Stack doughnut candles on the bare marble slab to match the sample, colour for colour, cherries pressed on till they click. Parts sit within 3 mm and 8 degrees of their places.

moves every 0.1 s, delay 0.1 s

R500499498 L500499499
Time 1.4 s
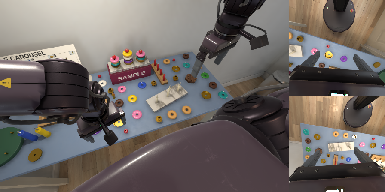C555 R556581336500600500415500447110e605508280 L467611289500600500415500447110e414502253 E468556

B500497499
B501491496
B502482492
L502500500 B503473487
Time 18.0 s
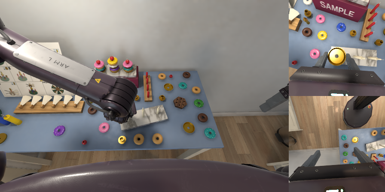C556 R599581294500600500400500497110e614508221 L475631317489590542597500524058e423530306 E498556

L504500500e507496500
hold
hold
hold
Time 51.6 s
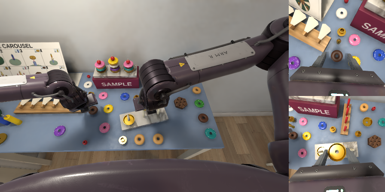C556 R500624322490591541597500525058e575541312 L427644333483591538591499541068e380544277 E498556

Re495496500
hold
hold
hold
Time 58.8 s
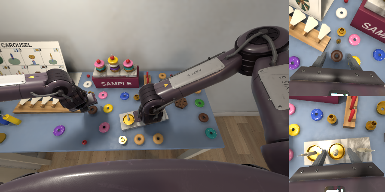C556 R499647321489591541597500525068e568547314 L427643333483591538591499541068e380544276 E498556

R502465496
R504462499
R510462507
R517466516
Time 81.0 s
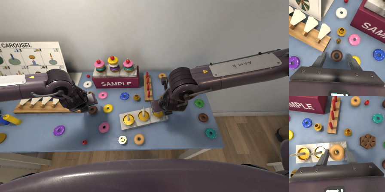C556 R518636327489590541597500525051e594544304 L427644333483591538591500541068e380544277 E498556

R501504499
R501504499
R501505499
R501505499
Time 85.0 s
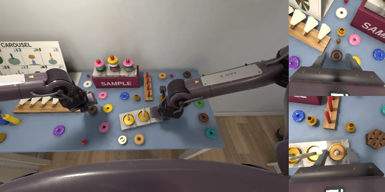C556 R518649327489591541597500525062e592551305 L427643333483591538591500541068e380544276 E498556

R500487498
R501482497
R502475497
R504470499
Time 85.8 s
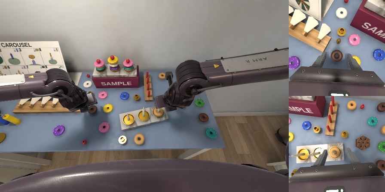C556 R522629330489590541597500525062e598541301 L427643333483591538591499541068e380544277 E498556

R530496536500498500500
R529501535500497500508
R528504534500496500500
R528504534500495500500
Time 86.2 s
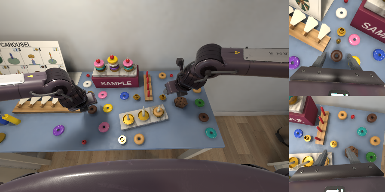C556 R535627346488591540596500529062e608540292 L426642333483591538591500541068e380544276 E498556

R529503534500495500500
R528502534500495500500e503500497
R527503535501496500500
R526505535501496500500
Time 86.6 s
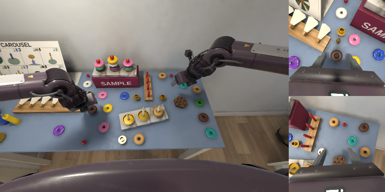C556 R547629361485591539593500536070e612542288 L426643333483591538591500541068e379544276 E498556

R526511532500496500500
R524514529500497500500
R520518522
R514520514
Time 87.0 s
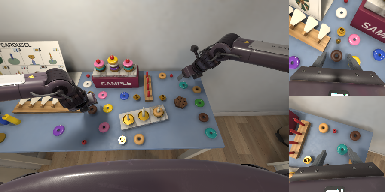C556 R558635375483591538592501540070e610544290 L426643333483591538591500541068e380544276 E498556

R508519507501500500500
R504515503
R502510501
R501505500
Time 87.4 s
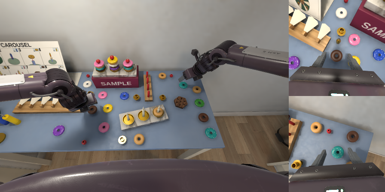C556 R561643379482591538591500541070e608548293 L426643333483591538591500541068e379544276 E498556

hold
hold
R500499499
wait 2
L500501499
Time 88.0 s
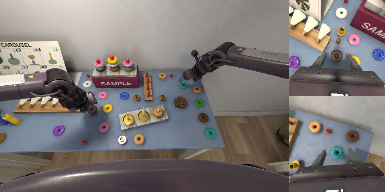C556 R562644379483591539591500540070e608548293 L426643333483591538591500541068e380544276 E498556

L500503499e500506501
L500506499e500509502
L500508500e501508503
L500511500e502508505
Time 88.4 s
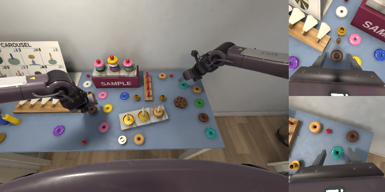C556 R562644379483591539591500540070e608548293 L426645333483591538591500541068e379546276 E498556

Re496498504 L500514500501500501500
L500515499e503507507
L500514498500500500500
L499513498
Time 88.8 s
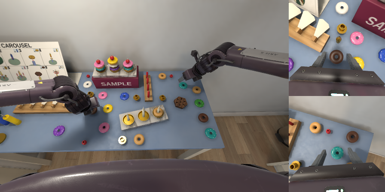C556 R562644379483591539591500540070e608548293 L426652333482591539591500541068e380549278 E498556

L500508500
L500506498
hold
L500500499
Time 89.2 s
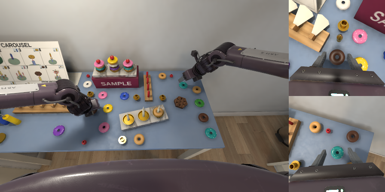C556 R562644379483591539591500540070e608548293 L426656333483591538591500541068e381551279 E498556

L500500499500500500496
L500500499
hold
hold
L500499499500500500496
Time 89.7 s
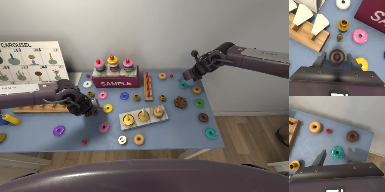C556 R562644379483591539591500540070e608548293 L426656333483591538591500541065e381551279 E498556

hold
L500499499501500500496
hold
L500500499500500500496
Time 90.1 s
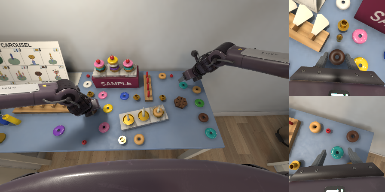C556 R562644379483591539591500540070e608548293 L427656333483591539591500541057e381551279 E498556

hold
L500499499500500500496
hold
L500499499500500500496
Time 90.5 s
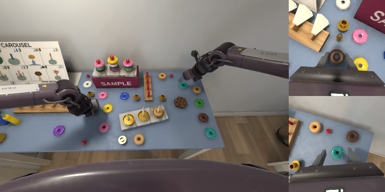C556 R562644379483591539591500540070e608548293 L427656333483591539591500541051e381551279 E498556

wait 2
L500497499
L500493499
L500488498
L501484498
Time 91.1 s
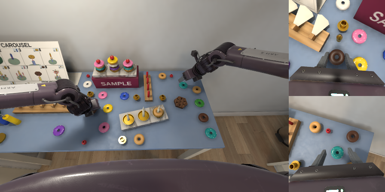C556 R562644379483591539591500540070e608548293 L427654333483591539591500541051e381551278 E498556

L504478498
L507473498
L514469495500501500500
L521468493500503500500e509485512
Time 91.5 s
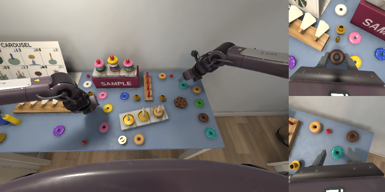C556 R562644379483591539591500540070e608548293 L428645333483591539591500541051e380548277 E498556

L529471490500504501500
L535477487500505501500
L539482487500505500500e526483528
L540484489500505500500e533476529
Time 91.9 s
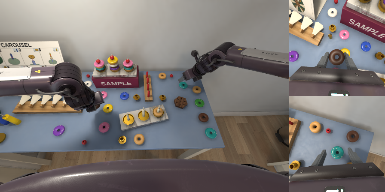C556 R562644379483591539591500540070e608548293 L440633329485590540594500535051e385542284 E498556

L540487488500505500500e540472529
L541491486499505500500e544472526
L542494486500505500500e548476524
L540498486500504500500e549481520
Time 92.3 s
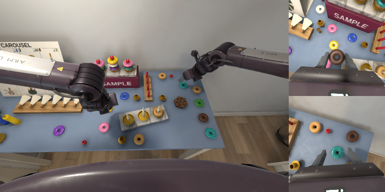C556 R562644379483591539591500540070e608548293 L458628324488590541596500528051e402530296 E498556

L535500488e545485515
L529502491e538493512
L522503492e531494507
L516503493e526492503
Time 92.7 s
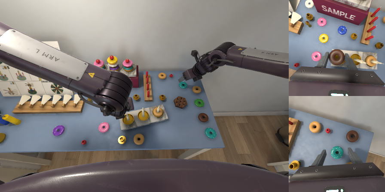C556 R562644379483591539591500540070e607548293 L473628319489590541597500525051e422523303 E498556

L510502495e517494501
L506500497
L502500498
hold
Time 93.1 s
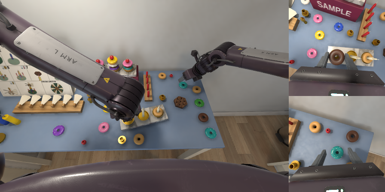C556 R561644379483591539591500540070e607548293 L479628317489590541597500525051e431520304 E498556

hold
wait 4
L498499499
hold
hold
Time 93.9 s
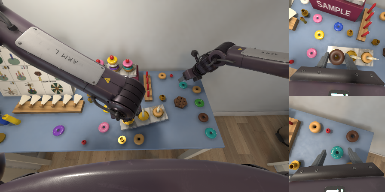C556 R562644379483591539591500540070e608548293 L479629317489591541597500525051e431521304 E498556

hold
L499500499
L498501499
L497503500
L497504500
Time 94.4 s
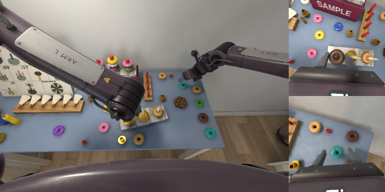C556 R562644379483591539591500540070e608548293 L479629317489590541597500525051e431521304 E498556

L498504500
L498505499
L498505499
L499505499
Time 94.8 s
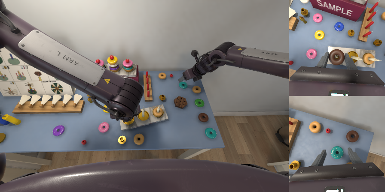C556 R562644379483591539591500540070e608548293 L478631318489591541597500525051e431522305 E498556

L499505499
L499505498
L499504499
L499504499
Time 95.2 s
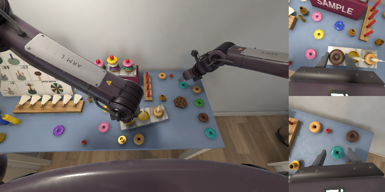C556 R562644379483591539591500540070e608548293 L478634318489591541597500525051e431524305 E498556

L499505499
L499505499
L499505499
L499505498
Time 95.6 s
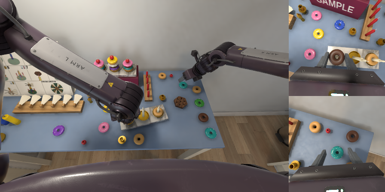C556 R562644379483591539591500540070e608548293 L478636318489591541597500525051e432526306 E498556

L499505498
L500504499
L500505499
L499506498
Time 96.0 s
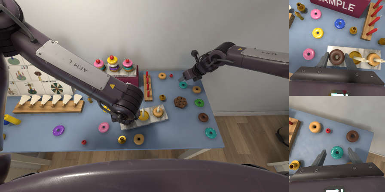C556 R562644379483591539591500540070e608548293 L478638318489590541597500525051e433527307 E498556

L499505498
L498505499
L498505499
L498505499
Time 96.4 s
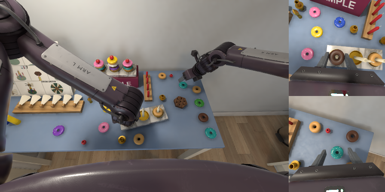C556 R561644379483591539591500540070e607548293 L478641317490591541597500525051e433529308 E498556

L498505499
L498505499
L498505499
L498506499
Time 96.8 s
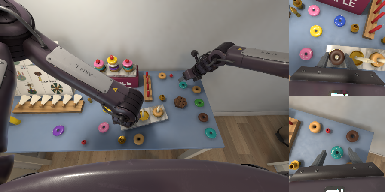C556 R561644379483591539591500540070e607548293 L478643317490591541597500525051e434531308 E498556

L498506499
L498505499
L498505499
L498505499
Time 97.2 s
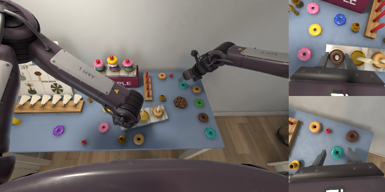C556 R561644379483591539591500540070e607548293 L478646317490591541597500525051e434533309 E498556

L498505499
L498504499
L498503499
L498502500
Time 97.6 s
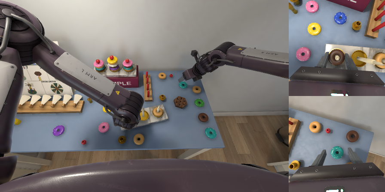C556 R561644379483591539591500540070e607548293 L478648317490591541597500525051e435535309 E498556

L497502500
L497502500
L499499499500500500500
L498498499
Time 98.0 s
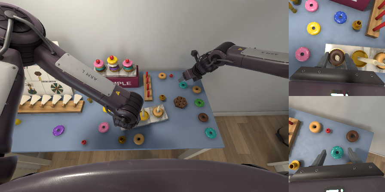C556 R561644379483591539591500540070e607548293 L478649318490591541597500525051e434535309 E498556

hold
hold
hold
hold
L498499500500500500515
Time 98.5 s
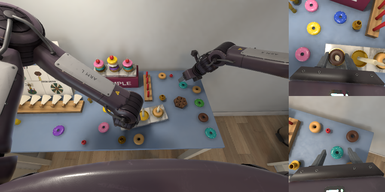C556 R561644379483591539591500540070e607548293 L478649317490591541597500525051e434535309 E498556

L498499500500500500511
hold
hold
hold
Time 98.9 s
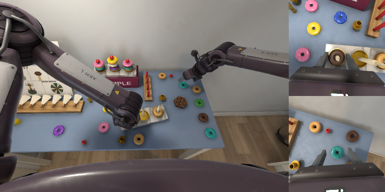C556 R561644379483591539591500540070e607548293 L478649318490591541597500524062e434535309 E498556

hold
hold
L500498498
L500497497
L500495496
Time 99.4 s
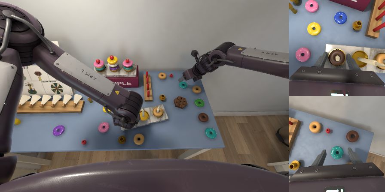C556 R562644379483591539591500540070e608548293 L478648318490591541597500525062e434535309 E498556

L500492495
L501489494
L501487493
L502485491
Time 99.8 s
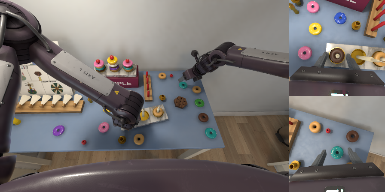C556 R562644379483591539591500540070e608548293 L478645316490591541597500525062e434533309 E498556

L503484489
L505483486501503501500
L507484483501508501506
L510491481500512500500
